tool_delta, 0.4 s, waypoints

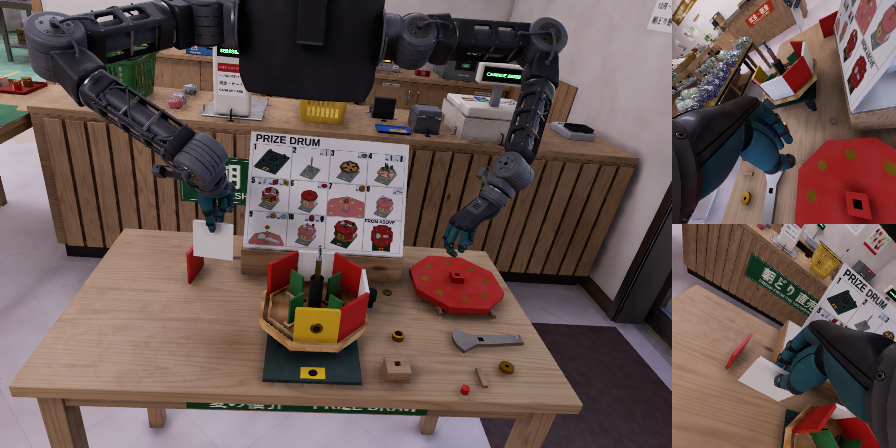R -220 503 890, -1 100 2, 8 -2 100, 3, tips 15 37 124, 24 55 125, 6 56 125, -11 43 56. L 351 544 946, 0 100 0, 85 0 52, 16, tips 15 -31 124, 24 -62 125, 6 -62 125, -10 -40 66. Base. Camera 1516, 5 47 88, 99 -10 0

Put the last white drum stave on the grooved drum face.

R461485507500498556497t502515495i498493497m499493496r500500500 L500500500t500500500m500500500r500500500
